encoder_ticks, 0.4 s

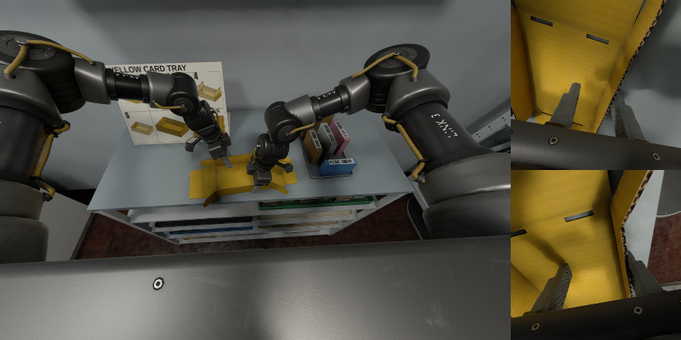R joints 91 10 -114 111 -52 -9 92, 420 -12 16, 0 26 -96, -100 -8 -2, 66. L joints 97 19 -117 97 -49 13 88, 500 79 47, -11 -29 -95, 98 12 -15, 40. Torso joints 742. Base. Head -3 58. Camera 116 -4 584, 53 -3 -85, -5 -100 0
3084,2166,754,3310,1453,1942,3095,66,3151,2261,711,3156,1496,2197,3055,40,742,0,0,2048,2014,2709

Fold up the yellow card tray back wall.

3072,2164,749,3287,1459,1959,3079,66,3134,2266,698,3171,1515,2106,3036,36,742,0,0,2048,2015,2709
